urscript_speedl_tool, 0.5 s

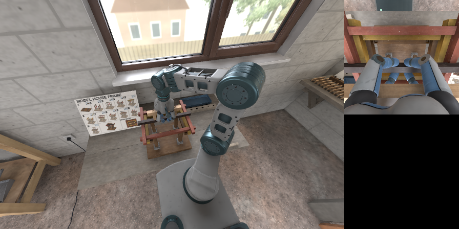R -40 545 408, 0 100 0, -85 0 52, 25, tips 0 -22 157, 22 0 156, 0 22 157, -22 0 156. Base. Head -14 52. Camera 827, 0 78 62, 100 0 0

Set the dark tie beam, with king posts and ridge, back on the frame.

speedl(in_tool([-0.002, -0.001, 0.007, 0.00, 0.00, 0.00]), a=5)
rq_move(238)
set_thumb([0.000, 0.000, 0.000])
set_index([0.000, 0.000, 0.000])
set_middle([0.000, 0.000, 0.000])
set_ring([0.000, 0.000, 0.000])
set_base([0.000, 0.000, 0.000])
set_head([0.00, 0.00])
